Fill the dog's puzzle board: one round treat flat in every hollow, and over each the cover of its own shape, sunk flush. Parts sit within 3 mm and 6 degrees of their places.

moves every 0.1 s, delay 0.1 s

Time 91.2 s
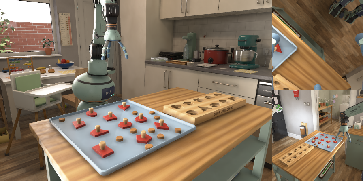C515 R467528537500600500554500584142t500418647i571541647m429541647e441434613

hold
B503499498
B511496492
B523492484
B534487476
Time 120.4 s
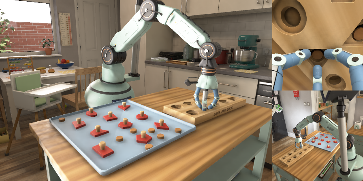C515 R579577459500600500542500591030t500477646i520511646m480511646e522469507

R495482495
R490480489
R483483479500499500500
R476489471500498500500t500499500i501501500m499501500
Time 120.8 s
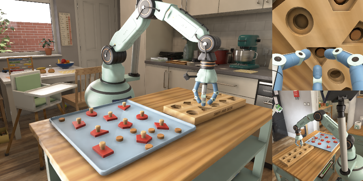C515 R575569454500600500542500591030t500477646i520511646m480511646e518466506

R470495465500498500500
R467499463500498500500
R464500462500497500500
R464499462
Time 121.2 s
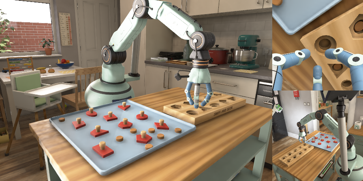C515 R560568438501600500538499592032t500476646i521512646m479512646e511467500

R464500462500498501500
R465502464500498501500
R469506467499498500500
R475509473499498500500
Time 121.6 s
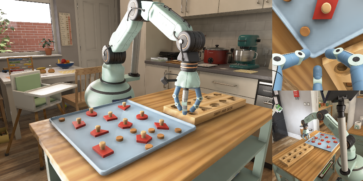C515 R547568424500600501536499593032t500476646i521512646m479512646e507470493

R483515483
R490520491
R496519496
R499514498
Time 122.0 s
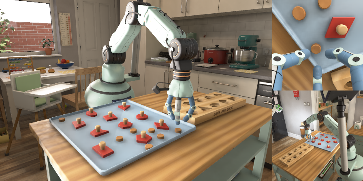C515 R540576417500600500534500594032t500476646i521512646m479512646e504476487

R500507500
hold
hold
R500503499
R500507498
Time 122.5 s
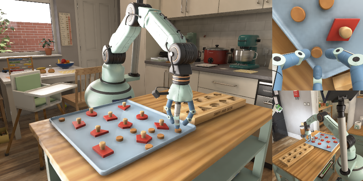C515 R540578417500600500535500594032t500476646i521512646m479512646e505477487

R500509498
R500510499
R500509500
R500507500
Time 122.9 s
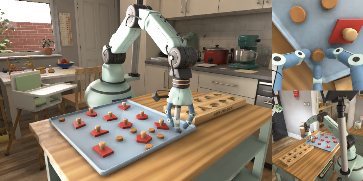C515 R540582416500600500535500594032t500476646i521512646m479512646e505480485

R500504500
hold
hold
R500500499
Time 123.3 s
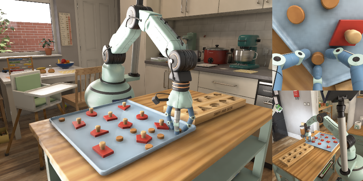C515 R540583416500600500535500594032t500476646i521512646m479512646e505480485

hold
hold
Rt500504500i497498500m504498500
hold
Rt500504500i497498500
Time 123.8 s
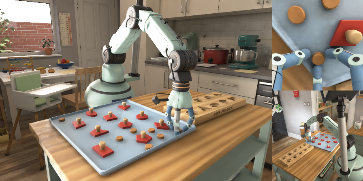C515 R540583416500600500535500594031t500477646i520512646m479512646e505480485

Rt500504500i496498500m504498500
Rt500504500i496498500m504498500
Rt500504500i499499500m501499500
Rt500501499i497498498m503498498
Rt500504497i493496496m507496496
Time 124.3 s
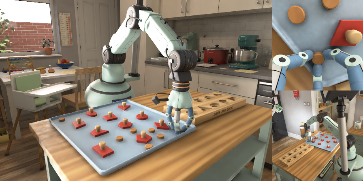C515 R540583416500600500535500594022t500482647i517510647m483510647e505480485

Rt500507496i489493494m511493494
Ri490494495m510494495
hold
Rm510495496
hold
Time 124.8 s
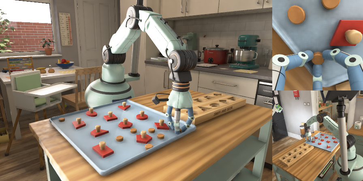C515 R540583416500600500535500594020t500482646i516509646m484508646e505480485

hold
R500494501
R500487501
R501478501
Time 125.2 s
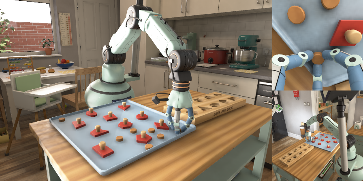C515 R540582416500600500535500594020t500482646i516509646m484509646e505480485

R504473502
R511472510
R518475520
R527482529
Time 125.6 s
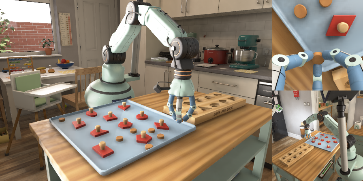C515 R542572418500600500535500594020t500482646i516509646m484509646e505474489

R534490535
R537497537
R538500536
R537501537
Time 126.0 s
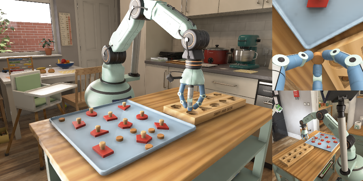C515 R558567434500600500535501594020t500482646i516509646m485509646e512468499

R537500537
R537500535
R536501533
R536502535
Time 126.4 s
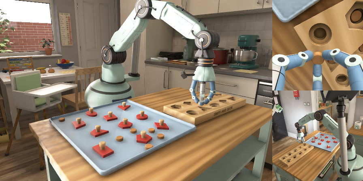C515 R574567450500600500535501594020t500482646i516509646m485509646e519468506

R535501536
R532501533
R529503530
R524506524
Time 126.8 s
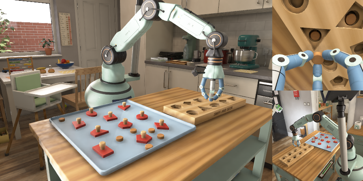C515 R587567463500600500535500594020t500482646i516509646m485509646e524469510

R518509517
R509511509
R502511503
hold
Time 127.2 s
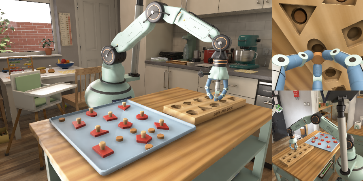C515 R595571471500600500535500594020t500482646i516509646m485509646e529472513

hold
R500500500
hold
hold
hold
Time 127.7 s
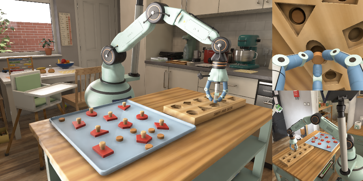C515 R595572471500600500535500594020t500482646i516509646m485509646e529472513

R501503498
R502505498
R502506498
R501506499
R499505500
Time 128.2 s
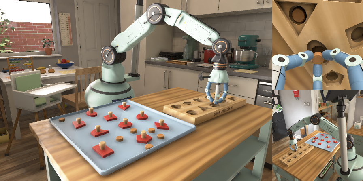C515 R596574470500600500535500594020t500482646i516509646m485509646e530473512

R499504500
hold
Ri490496496m510495495
hold
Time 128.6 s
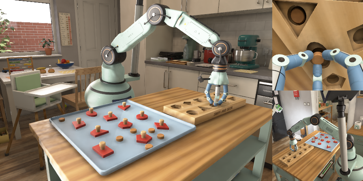C515 R596576470500600500535500594020t500482646i516509646m485509646e530474512

hold
Rt500504499i495498498m505497498
Rt500499500i500499500m501500500
Rt500498500i502501500m498501500
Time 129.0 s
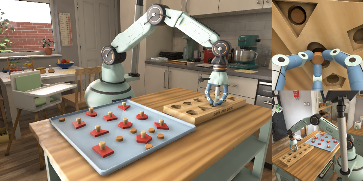C515 R596576470500600500535500594020t500482646i516509646m484509646e530474512

Rt500497500i503501500m497502500
hold
Rm499501500
Rt500499500i501501500m498501500
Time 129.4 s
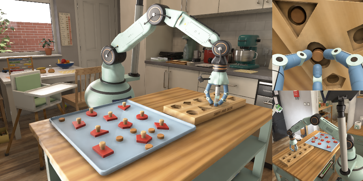C515 R596576470500600500535500594027t500479646i519510646m481510646e530474512

Rt500498500
hold
Rm499501500
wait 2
R500494500
R499488499
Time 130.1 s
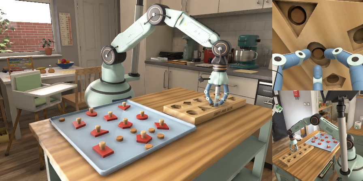C515 R596576470500600500535500594030t500477646i520511646m480512646e530474512

R494484495500499500500
R488483490500498500500
R481485482500498500500i501501500
R474491475500497500500
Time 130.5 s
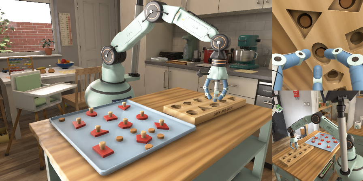C515 R592569467500600500533500594030t500477646i520511646m479512646e527471512

R468496469500497500500
R465500468500497501500t500499500
R464500467500496501500
R463500467500496500500
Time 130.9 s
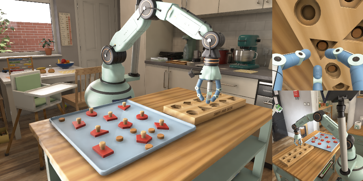C515 R576567452500600500527500596031t500476646i521512646m479512646e519467506

R462501467500496500500
R462502469500496500500m499500500
R462501469500496500500
R462500468499496501500
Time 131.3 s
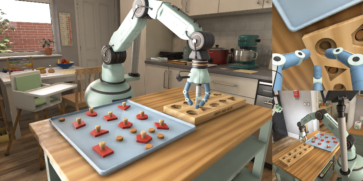C515 R560568438501600501521499598032t500476646i521512646m479512646e511467500

R461501466499496501500
R461503465500497500500
R461502464500497500500
R462501465500496501500
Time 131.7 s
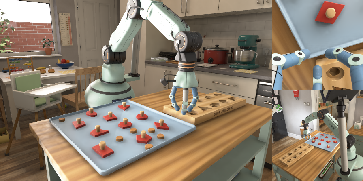C515 R542568423500600500516499599032t500476646i521512646m479512646e504470492

R464501465499496501500
R465502465499496500500
R467505469500497500500
R472509476500497500500
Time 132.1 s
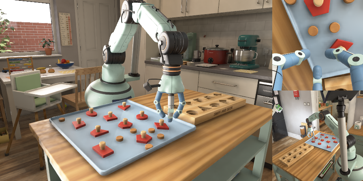C515 R527569409500600501511499599032t500476646i521512646m479512646e498476484

R481515486
R491518495
R497516500
R500511501
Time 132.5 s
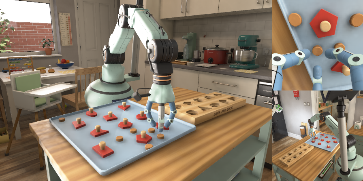C515 R522576405500600501509499600032t500476646i521512646m479512646e496479481

hold
hold
hold
hold
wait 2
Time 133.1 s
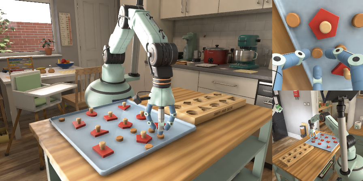C515 R522577405500600500509500600032t500476646i521512646m479512646e496480481

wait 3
R502505500
R503509500
R502511500
R500511500
R499509500
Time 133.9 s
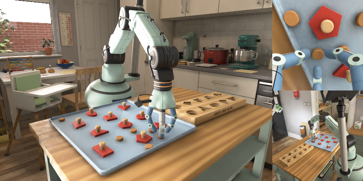C515 R523580405500600500509500600032t500476646i521512646m479512646e497482480

R500506500
R500503500
R500502500
hold
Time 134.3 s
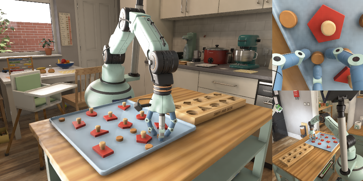C515 R523583405500600500509500600032t500476646i521512646m479512646e497483479

hold
Rt500504500i496498500m504498500
hold
Rm504498500
Rt500504500i496498500m504498500
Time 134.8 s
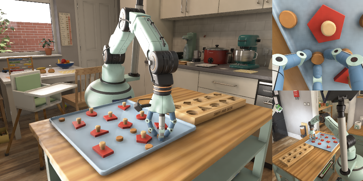C515 R522583405500600500509500600025t500480646i517510646m482510646e497483479

Ri496498500m504498500
Rt500501500i499499500m502499500
Rt500502499i496498498m504498498
Rt500505498i492496496m508496496
Rt500508496i489494494m511494494
Ri490494495
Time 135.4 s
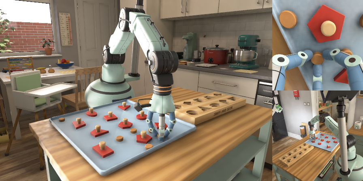C515 R522583405500600500509500600021t500481646i516509646m484509646e497483479

hold
hold
R500494499
R500487499
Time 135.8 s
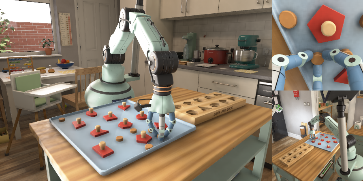C515 R522583405500600500509500600020t500482646i515509646m484509646e497483480

R501480501
R503476504
R511473511
R519474518500501500500
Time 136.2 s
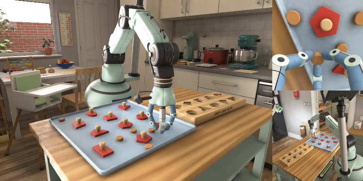C515 R524574406500600500509500600020t500482646i515509646m484509646e497477483

R527482524
R534490529500501500500
R538495532500502500500
R539497533501502500500
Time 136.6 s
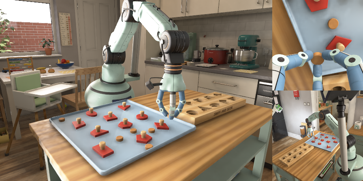C515 R534568416500600499510501599020t500482646i515509646m484509646e501472489

R538499533501502500500
R538500533
R537501532500501500500
R539502533500502500500
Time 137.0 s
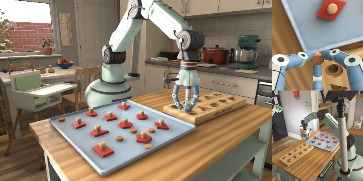C515 R553567432500600500513500599020t500482646i515509646m484509646e509468498

R539503533
R538503532501502500500
R537502533
R538500535500502499500
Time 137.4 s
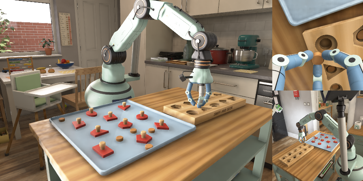C515 R570568446499600500516500599020t500482646i515509646m484509646e517468504

R537498534500502499500
R536497532i490495495m509494495
R536499533501501500500
R538501535500502500500
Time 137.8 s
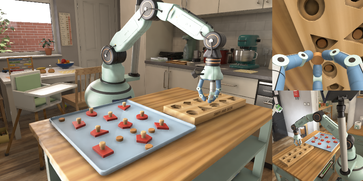C515 R584567459500600500518500598020t500482646i515509646m484509646e522469509

R537501535500502499500
R536499534500502499500
R534500530
R532502525501501500500
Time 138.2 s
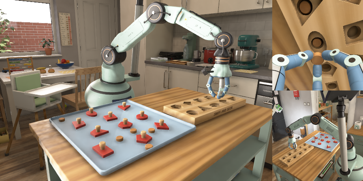C515 R602567475500600499521501598020t500482646i515509646m484509646e533474516

R526507520501501500500
R519510514
R510511508
R503510502
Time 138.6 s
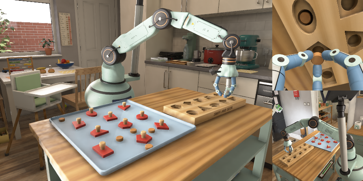C515 R612570483499600500522500598020t500482646i515509646m484509646e538479518

R500507500
hold
hold
hold
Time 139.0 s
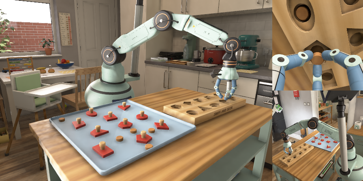C515 R613573483500600500522500598020t500482646i515509646m484509646e539481518

R500503499
R500506499
R500507500
R499506501
R499504501
